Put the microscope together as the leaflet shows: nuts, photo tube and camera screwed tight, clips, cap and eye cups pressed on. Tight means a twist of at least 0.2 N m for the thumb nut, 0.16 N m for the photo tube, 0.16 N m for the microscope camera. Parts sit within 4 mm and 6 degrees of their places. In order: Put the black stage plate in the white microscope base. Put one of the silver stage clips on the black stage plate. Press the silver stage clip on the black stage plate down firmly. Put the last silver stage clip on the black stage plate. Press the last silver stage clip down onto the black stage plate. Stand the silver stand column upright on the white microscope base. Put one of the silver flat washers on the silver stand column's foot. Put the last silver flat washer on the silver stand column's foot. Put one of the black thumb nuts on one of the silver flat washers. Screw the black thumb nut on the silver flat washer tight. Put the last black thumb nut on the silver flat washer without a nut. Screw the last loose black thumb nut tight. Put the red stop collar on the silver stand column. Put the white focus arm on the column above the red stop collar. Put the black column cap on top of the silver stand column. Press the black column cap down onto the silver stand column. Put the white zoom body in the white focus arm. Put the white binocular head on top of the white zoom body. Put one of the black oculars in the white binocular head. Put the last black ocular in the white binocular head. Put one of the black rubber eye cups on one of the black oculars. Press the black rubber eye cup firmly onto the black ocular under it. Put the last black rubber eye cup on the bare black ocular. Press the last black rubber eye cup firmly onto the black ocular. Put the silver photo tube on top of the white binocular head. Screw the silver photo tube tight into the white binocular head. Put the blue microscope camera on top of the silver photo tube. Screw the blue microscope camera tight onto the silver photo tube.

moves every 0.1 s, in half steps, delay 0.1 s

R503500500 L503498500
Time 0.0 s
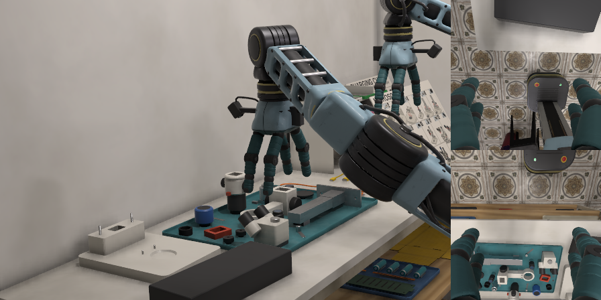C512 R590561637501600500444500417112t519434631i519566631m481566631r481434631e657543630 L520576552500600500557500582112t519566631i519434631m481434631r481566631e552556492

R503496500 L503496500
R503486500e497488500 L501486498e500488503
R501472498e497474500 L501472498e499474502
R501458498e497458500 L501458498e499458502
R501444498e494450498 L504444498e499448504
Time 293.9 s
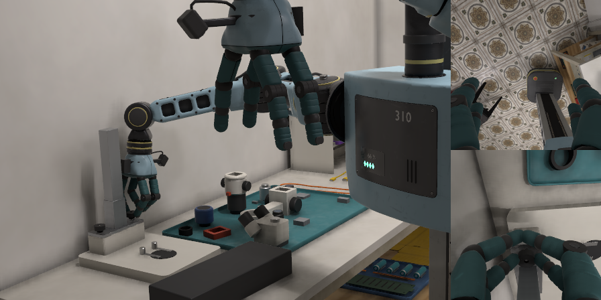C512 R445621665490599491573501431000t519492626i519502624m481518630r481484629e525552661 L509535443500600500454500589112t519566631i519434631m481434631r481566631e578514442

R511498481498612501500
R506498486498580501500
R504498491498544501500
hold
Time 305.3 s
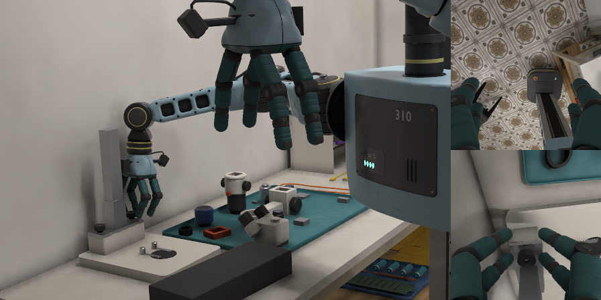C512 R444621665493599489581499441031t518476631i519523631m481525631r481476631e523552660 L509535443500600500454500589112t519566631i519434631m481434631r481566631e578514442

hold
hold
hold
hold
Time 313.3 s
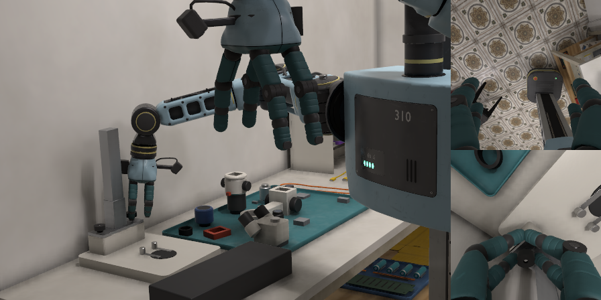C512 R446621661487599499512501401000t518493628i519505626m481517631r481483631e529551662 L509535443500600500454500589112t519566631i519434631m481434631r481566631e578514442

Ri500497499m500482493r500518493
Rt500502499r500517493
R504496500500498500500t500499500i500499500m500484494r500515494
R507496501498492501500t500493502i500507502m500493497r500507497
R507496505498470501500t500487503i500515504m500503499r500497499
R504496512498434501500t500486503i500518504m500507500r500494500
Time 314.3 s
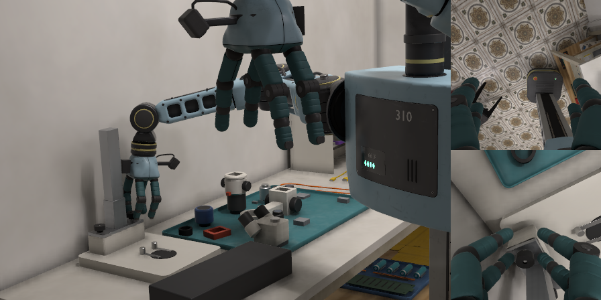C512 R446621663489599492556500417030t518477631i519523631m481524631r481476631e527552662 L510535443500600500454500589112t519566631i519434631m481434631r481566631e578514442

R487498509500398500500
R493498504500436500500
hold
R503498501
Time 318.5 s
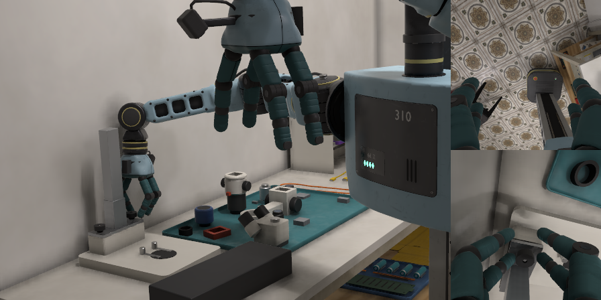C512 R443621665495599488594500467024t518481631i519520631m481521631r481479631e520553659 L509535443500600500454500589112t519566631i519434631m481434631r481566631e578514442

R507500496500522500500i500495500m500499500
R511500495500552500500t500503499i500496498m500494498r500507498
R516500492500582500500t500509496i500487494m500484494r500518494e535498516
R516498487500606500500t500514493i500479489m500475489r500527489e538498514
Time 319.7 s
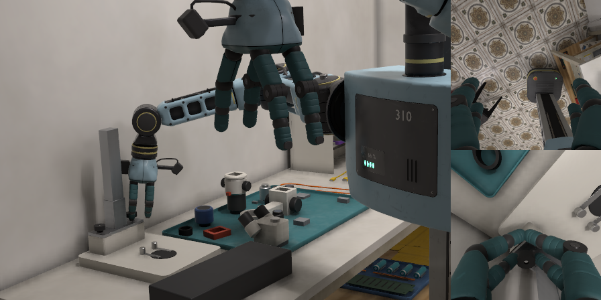C512 R446621661486599499512500401000t518493627i519505626m481518631r481483631e529551662 L509535443500600500454500589112t519566631i519434631m481434631r481566631e578514442

Rm500480492
Ri500494497
R502496499500496500500t500502499i500496498m500483493r500517493
R504494498500492500500t500495502i500505502m500492497r500508497
R503494501500468500500t500486503i500515504m500502500r500497500
R500496509501432502500t500484503i500519504m500506500r500493500
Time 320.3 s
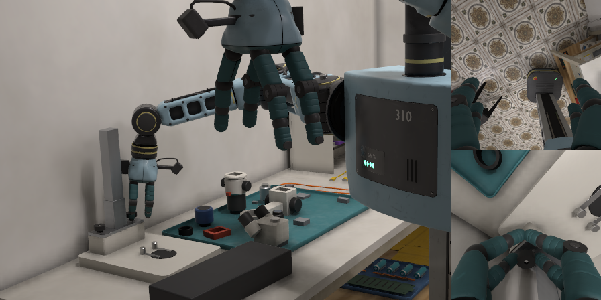C512 R446621661487599499513500401000t518492628i519506627m481518631r481483631e529551662 L509535443500600500454500589112t519566631i519434631m481434631r481566631e578514442

R497496513501402502500i500515503m500507500r500493500
R492498515500386500500
R489498514500380500500m500502500r500498500
R485500514500378500500
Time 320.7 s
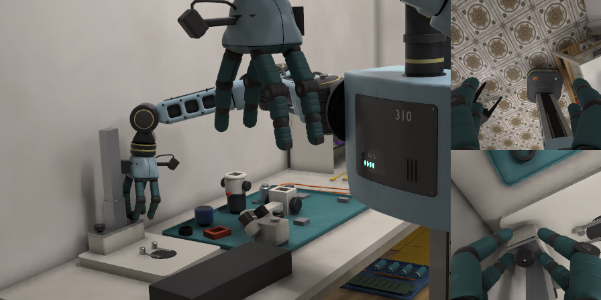C512 R445621663489599493556500417031t518476631i519523631m481524631r481476631e527552662 L510535443500600500454500589112t519566631i519434631m481434631r481566631e578514442

R487498509501398502500r500501500
R493498504501436502500
R498498501501470502500
hold
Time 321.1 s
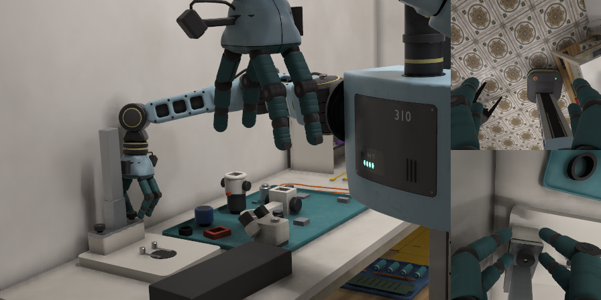C512 R443621665495599487593500463032t518476631i519524631m481525631r481476631e520553659 L509535443500600500454500589112t519566631i519434631m481434631r481566631e578514442

hold
R502498499
Rt500506500i500494500m500494500r500505500
R502496499500502500500t500503499i500496499m500496499r500503499
R503496501502506499500t500511497i500483495m500483495r500517495
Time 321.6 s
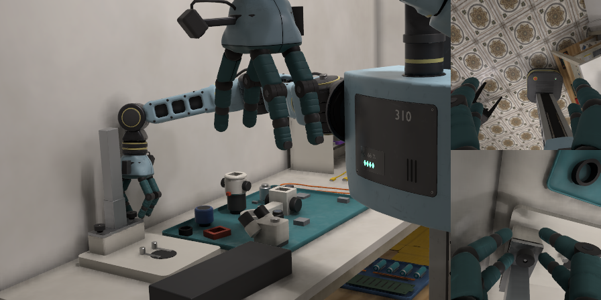C512 R443621665495599487594501467030t518477631i519523631m481524631r481477631e520553659 L509535443500600500454500589112t519566631i519434631m481434631r481566631e578514442

R503496501502512499500t500504500i500496500m500496500r500504500
R506496499500524500500i500498501m500503501r500498501
R511496495501552502500t500501502i500501503m500503501
R516498492500584500500t500505499i500492498m500489497r500511497e535498516
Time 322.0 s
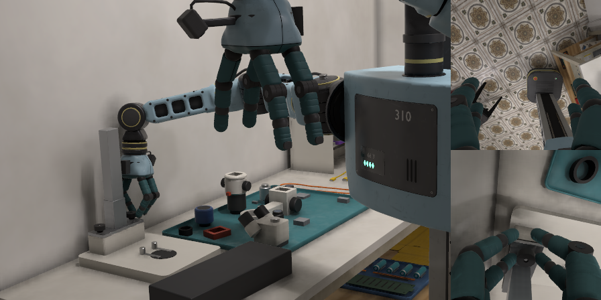C512 R443621665495599488592500461015t518484630i519515630m481520631r481480631e520553659 L509535443500600500454500589112t519566631i519434631m481434631r481566631e578514442

R516498487500606500500t500516493i500476488m500472488r500528488e536498513
R516498483498614501500t500524486i500465476m500461477r500539477e533498512
R513496482498618501500t500516491i500476484m500467481r500534481e527496509
R511496481498612501500t500510495i500485491m500471485r500529485
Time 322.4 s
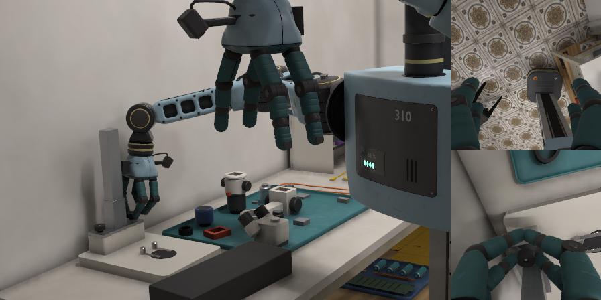C512 R445621663489599493560501420000t518493627i519503626m481517630r481483630e526552662 L509535443500600500454500589112t519566631i519434631m481434631r481566631e578514442

R508496485498582501500t500508496i500487493m500474487r500526487
Rt500507497i500489494m500476489r500525489
Rt500506498i500490495m500477490r500523490
Ri500491495m500478490r500522490
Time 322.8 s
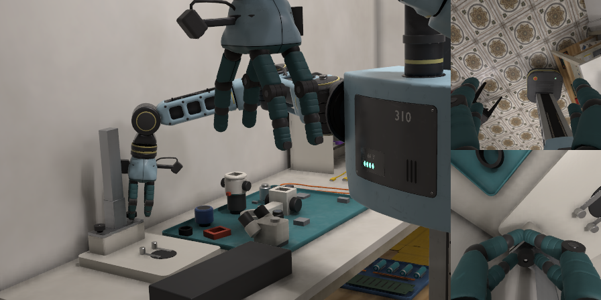C512 R446621661486599499513501401000t518492627i519503626m481517630r481483631e529552662 L509535443500600500454500589112t519566631i519434631m481434631r481566631e578514442

Rt500505498i500492496m500479491r500521491
Ri500493497m500481492r500520492
R504498498500496500500t500503499i500495498m500483493r500518493
R504498500500490500500t500495501i500505501m500492497r500508497
R504498503500468500500t500487503i500516504m500503500r500498500
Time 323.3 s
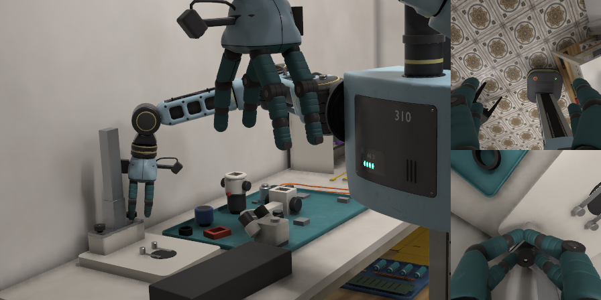C512 R446621661487599499512500401000t518492628i519504627m481517630r481482631e529551662 L509535443500600500454500589112t519566631i519434631m481434631r481566631e578514442

R502500508500432500500t500485503i500520504m500507501r500494500
R497500513500402500500m500508501r500494500
R492498515500386500500r500495500
R488498515500380500500m500502500r500498500
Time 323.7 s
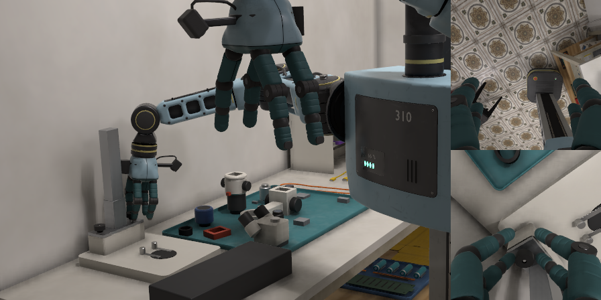C512 R446621662488599495542500409027t518478631i519521630m481522631r481477631e528552662 L510535443500600500454500589112t519566631i519434631m481434631r481566631e578514442

R485496514501378502500
R487496511501398502500r500501500
R494496505501436502500
hold
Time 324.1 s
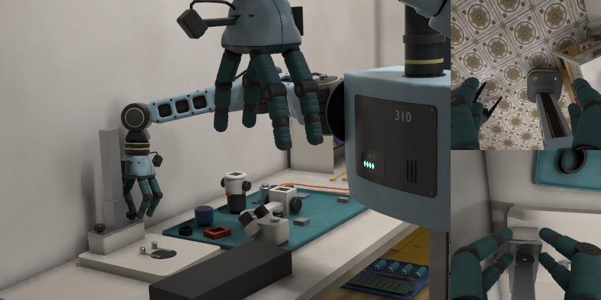C512 R444621665494599488589500455032t518476631i519524631m481524631r481475631e522553660 L509535443500600500454500589112t519566631i519434631m481434631r481566631e578514442

hold
hold
hold
R502500499t500506500i500495500m500494500r500506500
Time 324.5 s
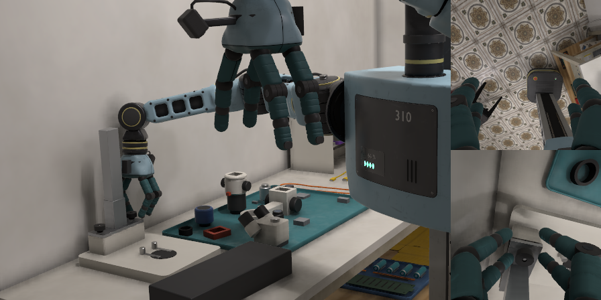C512 R443621665495599488594500467032t518476631i519524631m481524631r481476631e520553659 L510535443500600500454500589112t519566631i519434631m481434631r481566631e578514442

R502502499500504500500i500490500m500490500r500510500
R504502498500510500500t500506500m500495500r500505500
R507500496500522500500t500506500i500496500m500495500r500499500
R513500494500552500500t500503499i500498499m500495498r500506498
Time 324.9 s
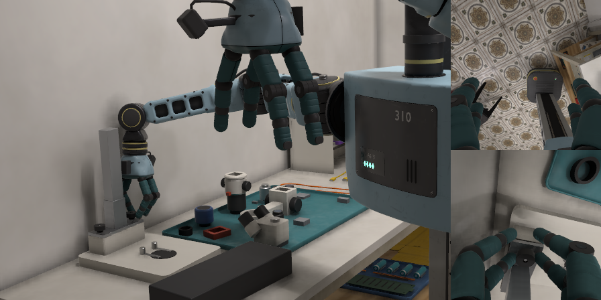C512 R443621665495599488593500464017t518482631i519516631m481519631r481480632e520553659 L509535443500600500454500589112t519566631i519434631m481434631r481566631e578514442

R516498492500582500500t500508496i500489495m500485494r500517494
R516498487500606500500t500513494i500479490m500476489r500527489e535498516
R515496486500614500500t500514493i500478489m500474487r500529487
R513496482500618500500i500486492r500528486
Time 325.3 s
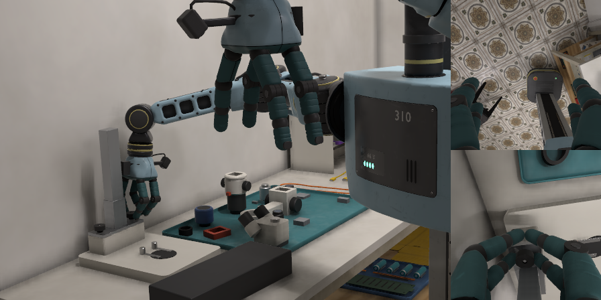C512 R445622663490599492567501426000t518492627i519504626m481516630r481481631e525552661 L509535443500600500454500589112t519566631i519434631m481434631r481566631e578514442

R511496481498612501500t500506497i500491495m500476489r500526488
R508496485498582501500t500505498i500492496m500478490r500524489
Rt500504498i500493496
Ri500493497m500479491r500523490
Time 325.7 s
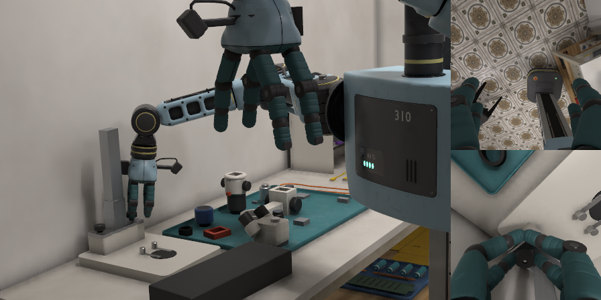C512 R446622661487599499516501401000t518492627i519504626m481516630r481482631e529551662 L509535443500600500454500589112t519566631i519434631m481434631r481566631e578514442

Rt500504498i500494497
Rm500480491r500522490
hold
R505496502500496500500t500502499i500496498m500482492r500520492
R506498504500492500500t500495502i500505502m500492497r500510496
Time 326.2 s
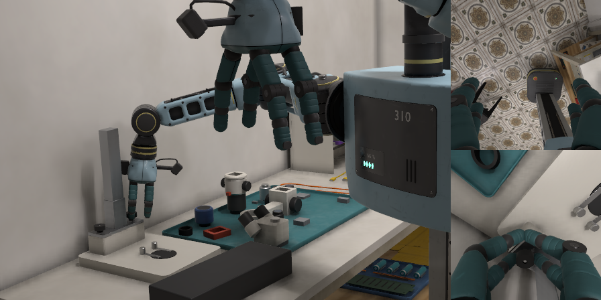C512 R446622661487599499512500401000t518492627i519504626m481516631r481482631e529551662 L509535443500600500454500589112t519566631i519434631m481434631r481566631e578514442

R504498509498468501500t500487503i500516504m500504499r500499499
R503496514500434500500t500485503i500519505m500507500r500494500
R499496516500402500500t500489502m500507500r500494500
R493496517500384500500m500506501
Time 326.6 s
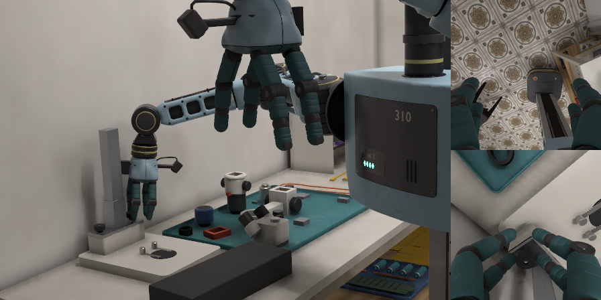C512 R446621662488599496534500406023t518479630i519518630m481521630r481479631e529551662 L510535443500600500454500589112t519566631i519434631m481434631r481566631e578514442

R488498515500378500500m500502500r500498500
R485500514501378502500i500502500
R489498510501398502500m500499500
R494498505501436502500
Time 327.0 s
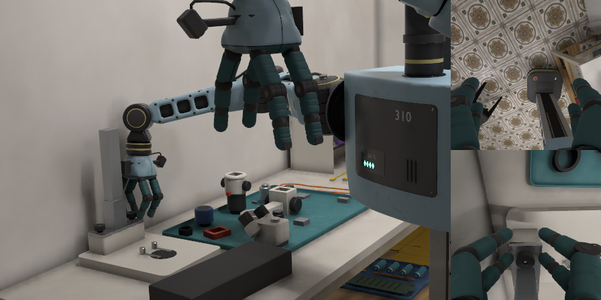C512 R444621665493599488586500449031t518476631i519524631m481524631r481476631e523552660 L509535443500600500454500589112t519566631i519434631m481434631r481566631e578514442

hold
hold
hold
hold
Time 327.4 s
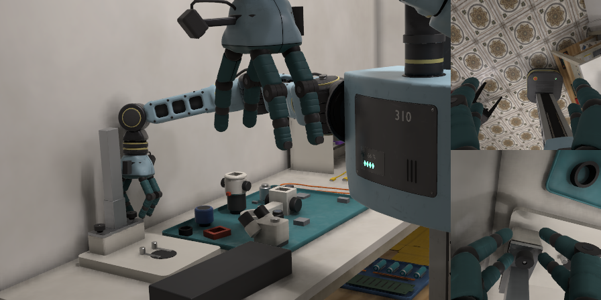C512 R443621666495599488594500467032t518476631i519524631m481524631r481476631e520553659 L509535443500600500454500589112t519566631i519434631m481434631r481566631e578514442

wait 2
R500496496500502500500t500505500i500490500m500490500r500510500
R499496494498504501500
R501496493498510501500t500505500i500495500m500495500r500505500
R504498494500522500500t500505500i500496500m500501500r500499500
R509498491500552500500t500505500
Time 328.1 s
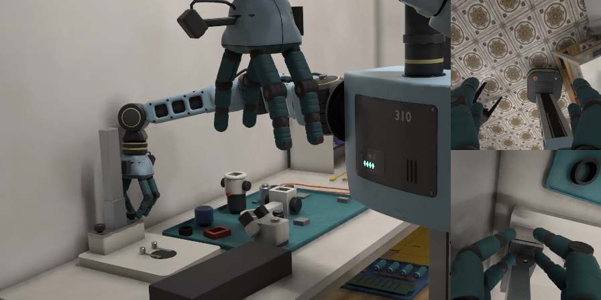C512 R443621665495599487593500464019t518481631i519516631m481519632r481480632e520553659 L509535443500600500454500589112t519566631i519434631m481434631r481566631e578514442

R515498490500584500500t500502499i500494498m500493498r500508498e532498515
R516498487500606500500t500509496i500484493m500480493r500520493e539498516
R517498485500614500500t500515493i500475487m500471487r500530487e536500513
R513498482498618501500t500514493i500478488m500471486r500530485
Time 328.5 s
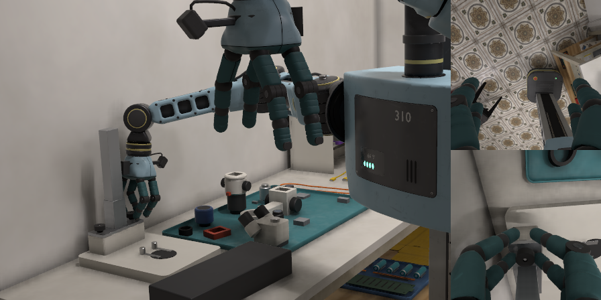C512 R444621663490599491573500431007t518487630i519510629m481517631r481481631e525552661 L509535443500600500454500589112t519566631i519434631m481434631r481566631e578514442

R512498480498612501500t500508496i500487493m500474487r500528487
R508496485498582501500t500506497i500490495m500477489r500526488
R506496490t500505498i500492496m500479490r500524489
Rt500504498i500493496m500480491r500523490
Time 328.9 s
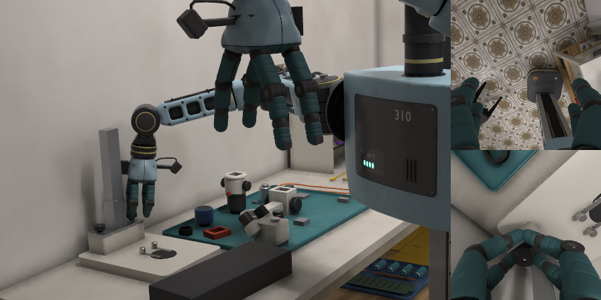C512 R445621661486599498518501402000t518491627i519503626m481515631r481481631e529552662 L509535443500600500454500589112t519566631i519434631m481434631r481566631e578514442

Rt500504499i500494497m500481492r500522491
Rt500503499
Rr500521492
R506496499500496500500t500502499i500497498m500484493r500519492
R508496503499490498500t500495501i500506502m500493497r500510496
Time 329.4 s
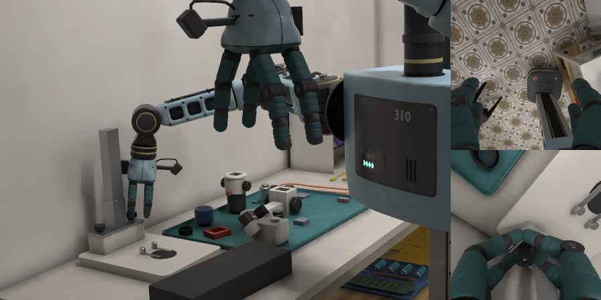C512 R445621661486599499511500401000t518491628i519503626m481515631r481481632e529552662 L509535443500600500454500589112t519566631i519434631m481434631r481566631e578514442

R506496508499468498500t500488503i500517504m500505500r500499499
R504498513501432497500t500486503i500520505m500508501r500495500
R500498518502402499500t500490502i500516503m500509500r500495500
R494498519500384500500r500496500
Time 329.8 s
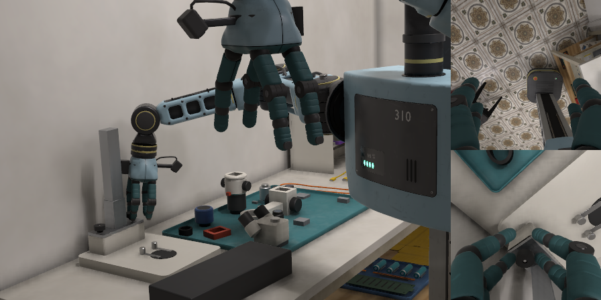C512 R446621662488599496534500406023t518479631i519518630m481521631r481478631e529552662 L510535443500600500454500589112t519566631i519434631m481434631r481566631e578514442

R488500515500378500500m500503500r500499500
R482500513501378502500m500501500
R487498509501398502500m500499500
R494498505501436502500
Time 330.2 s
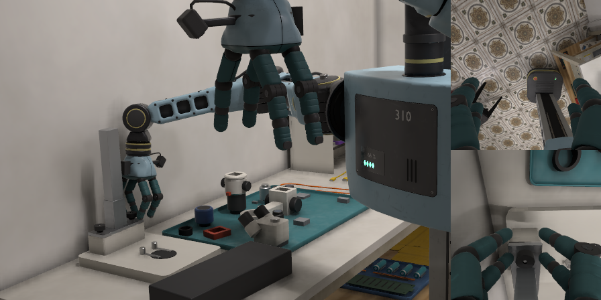C512 R444622665493599489586500449032t518476631i519524631m481525631r481476631e523553660 L509535443500600500454500589112t519566631i519434631m481434631r481566631e578514442

hold
hold
R502498499
hold
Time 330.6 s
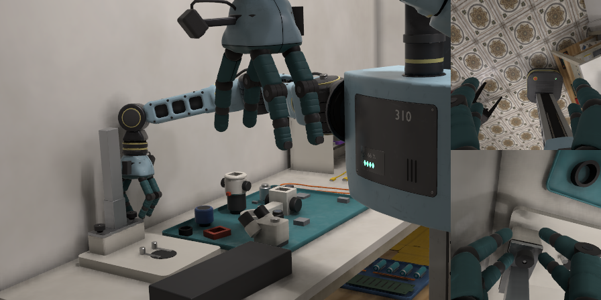C512 R443621665495599488594500467032t518476631i519524631m481524631r481476631e520553659 L510535443500600500454500589112t519566631i519434631m481434631r481566631e578514442

Rt500505500i500495500m500494500r500506500
R502496499500502500500m500490500
R501496497498504501500t500505500i500495500m500495500
R504496498498512501500t500505500i500495500m500495500r500501500
R505496497500522500500t500505500i500495500m500500499
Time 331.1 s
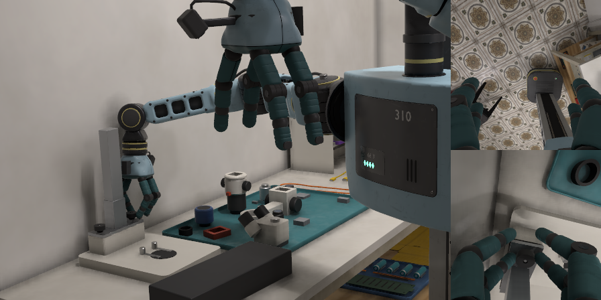C512 R443621665495599487594500466022t518481631i519519631m481519632r481479632e520553659 L509535443500600500454500589112t519566631i519434631m481434631r481566631e578514442

R511496495500552500500t500501500i500499500m500497499r500503499
R515496490500582500500t500505498i500492497m500489496r500512496e535498516
R518496487500606500500t500510495i500484493m500479492r500521492
R517496485500616500500t500515493i500477489m500473488r500527488
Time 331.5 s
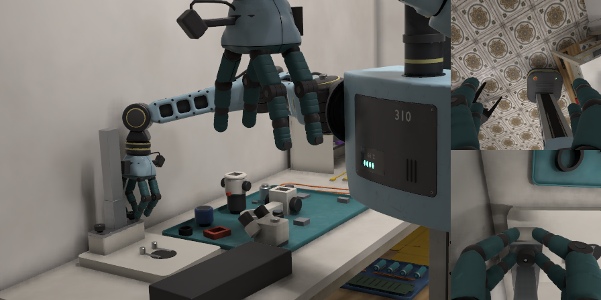C512 R444621664491599490578501438011t518486630i519513630m481517631r481481631e523553660 L509535443500600500454500589112t519566631i519434631m481434631r481566631e578514442

R513498482498618501500t500511495i500483491
R511498481498612501500t500505497i500491495m500476489r500524489
R508498485498580501500t500504498i500493496m500478490r500523490
R505498493498544501500t500503499i500494497m500479491r500521491
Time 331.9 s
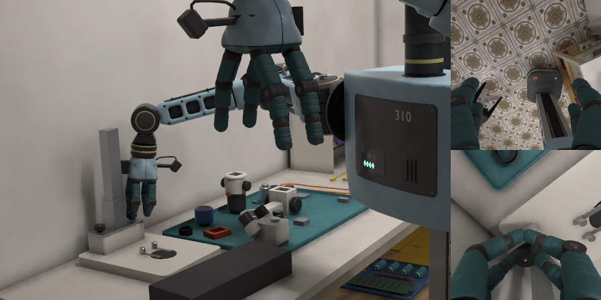C512 R446621661487599498524501403000t518493627i519504626m481516631r481482631e528551662 L509535443500600500454500589112t519566631i519434631m481434631r481566631e578514442

Ri500495497m500480491
hold
Rr500520491
Rt500503499i500496498m500481492r500520492
R504496498502498499500t500501499i500498499m500483493r500518493
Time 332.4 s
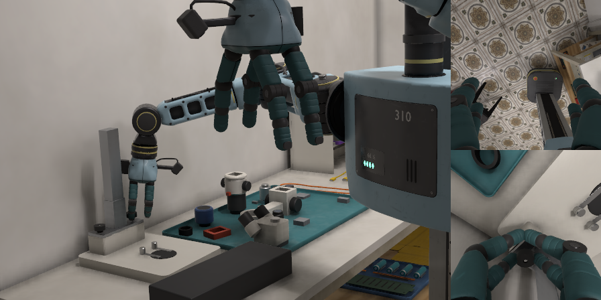C512 R446621661486599498512500401000t518492628i519504626m481517631r481482631e529551662 L509535443500600500454500589112t519566631i519434631m481434631r481566631e578514442

R504496500502492499500t500494502i500506502m500492497r500508497
R504496503502470499500t500487503i500516504m500503499r500498499
R502496508500434500500t500485503i500519504m500507500r500494500
R497496513500402500500m500508500r500494500
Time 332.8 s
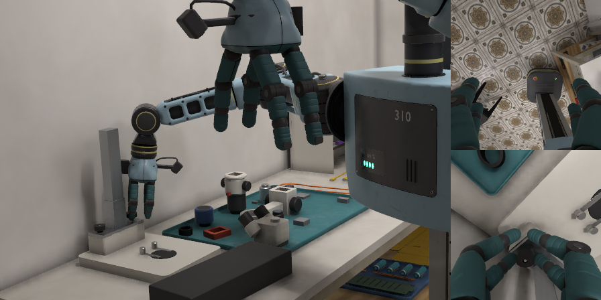C512 R446621661487599498521501402013t518484630i519513629m481518631r481480631e529551662 L509535443500600500454500589112t519566631i519434631m481434631r481566631e578514442

R492498515500384500500i500508502r500495500
R488498515500378500500i500503501m500502500r500498500
R487500513501378502500
R488498508501398502500r500501500
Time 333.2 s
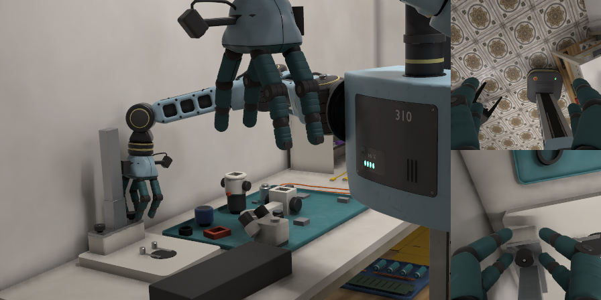C512 R445621664492599490576500435032t518476631i519524631m481525631r481475631e525552661 L509535443500600500454500589112t519566631i519434631m481434631r481566631e578514442

R493498504501436502500
hold
hold
hold
